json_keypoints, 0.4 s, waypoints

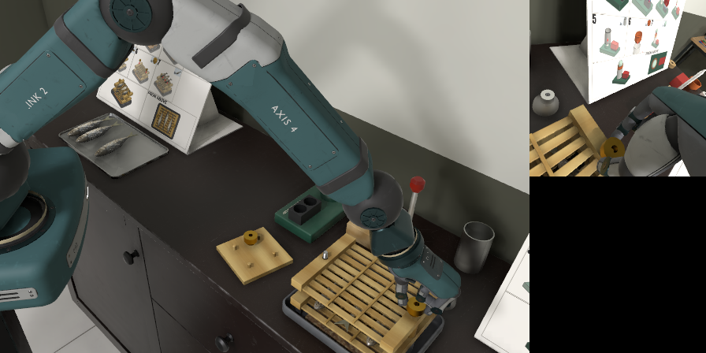R 655 -136 963, -3 21 -98, 86 -50 -13, 13, tips 14 27 124, 15 66 125, 6 45 64. Base. Camera 343 -625 1597, 12 79 -60, 99 -15 1
{"arm": {"points": [658.5, -160.7, 1080.7, 641.1, -127.7, 965.4, 669.3, -144.1, 961.2], "thumb": [14.1, 27.3, 124.3], "index": [15.0, 65.6, 125.3], "middle": [6.4, 44.9, 63.6]}, "base": [0.0, 0.0, 0.000]}

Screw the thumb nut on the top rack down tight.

{"arm": {"points": [626.1, -178.6, 1070.9, 646.2, -129.1, 962.9, 659.3, -144.1, 960.4], "thumb": [17.2, 37.7, 122.0], "index": [17.1, 54.3, 122.3], "middle": [6.4, 45.0, 62.6]}, "base": [0.0, 0.0, -0.001]}
